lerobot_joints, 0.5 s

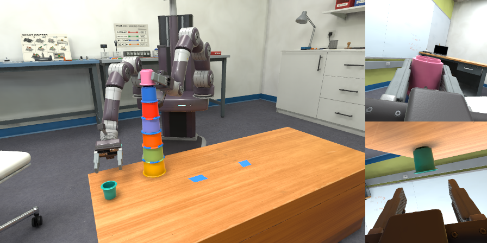R joints 2 57 29 66 -33 -44 -164, 706 -123 85, 86 35 -36, -38 93 1, 72. L joints -19 15 39 99 0 -85 0, 583 12 397, 88 -30 36, -32 -95 0, 48. Torso joints 288. Base. Camera 1376 258 486, -94 -14 -31, -14 99 -2
{"right_j1.pos": 1.6, "right_j2.pos": 56.8, "right_j3.pos": 29.3, "right_j4.pos": 65.6, "right_j5.pos": -33.1, "right_j6.pos": -43.7, "right_j7.pos": -163.6, "right_grip.pos": 76, "left_j1.pos": -18.8, "left_j2.pos": 14.9, "left_j3.pos": 39.5, "left_j4.pos": 98.9, "left_j5.pos": 0.1, "left_j6.pos": -84.5, "left_j7.pos": 0.2, "left_grip.pos": 51, "t1.pos": 288.5, "forward.pos": 0.0, "left.pos": 0.0, "turn_left.pos": 0.0}

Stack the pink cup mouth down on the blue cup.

{"right_j1.pos": 1.6, "right_j2.pos": 56.9, "right_j3.pos": 29.3, "right_j4.pos": 65.5, "right_j5.pos": -33.1, "right_j6.pos": -43.7, "right_j7.pos": -163.6, "right_grip.pos": 76, "left_j1.pos": -18.4, "left_j2.pos": 15.6, "left_j3.pos": 39.8, "left_j4.pos": 98.5, "left_j5.pos": -0.2, "left_j6.pos": -85.2, "left_j7.pos": 0.4, "left_grip.pos": 45, "t1.pos": 288.5, "forward.pos": 0.0, "left.pos": 0.0, "turn_left.pos": 0.0}
